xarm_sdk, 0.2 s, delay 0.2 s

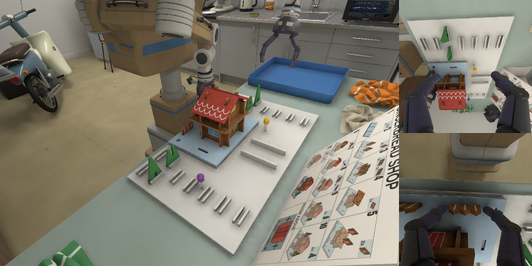R 262 -64 50, -2 0 -100, -1 100 0, 71, tips 0 -45 146, 0 43 147. L 452 141 230, 0 -34 -94, 100 0 -1, 100, tips 0 59 146, 0 -58 146. Base. Camera 736 -660 528, -52 60 -61, 78 62 -7
right.set_servo_cartesian([262.0, -63.7, 50.2, 180.0, -1.0, -179.7])
right.set_gripper_position(481)
right.move_thumb(0.0, -45.3, 145.7)
right.move_index(0.0, 42.6, 146.5)
left.set_servo_cartesian([451.9, 141.1, 230.5, -179.6, 20.1, 90.4])
left.set_gripper_position(676)
left.move_thumb(0.0, 58.8, 146.5)
left.move_index(0.0, -58.0, 146.3)
base.move(0.0, 0.0, 0.0)

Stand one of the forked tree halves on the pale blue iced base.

right.set_servo_cartesian([262.1, -63.1, 56.0, 180.0, -1.0, -179.7])
right.set_gripper_position(503)
right.move_thumb(0.0, -46.3, 145.6)
right.move_index(0.0, 45.4, 146.4)
left.set_servo_cartesian([450.7, 139.9, 229.0, -179.4, 20.0, 92.2])
left.set_gripper_position(662)
left.move_thumb(0.0, 57.3, 146.0)
left.move_index(0.0, -56.5, 146.8)
base.move(0.0, 0.1, 0.0)
